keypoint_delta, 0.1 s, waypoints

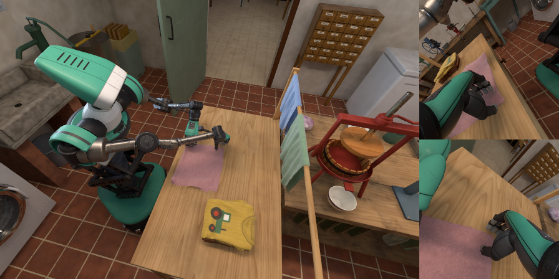R 93 898 713, -4 100 -8, 38 9 92, 40, tips 15 19 124, 21 74 125, 4 75 125, -13 75 122, -27 77 109. L -81 899 736, -2 100 -9, 19 9 98, 34, tips 15 -22 124, 21 -71 125, 4 -72 125, -13 -72 122, -28 -74 110. Base. Camera 1732, 4 76 64, 100 -5 0

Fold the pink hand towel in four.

R499514499498501497505501504t500500500l500500500 L500513500501501504500500496t500500500i500500500m500500500l500501500 B500501500
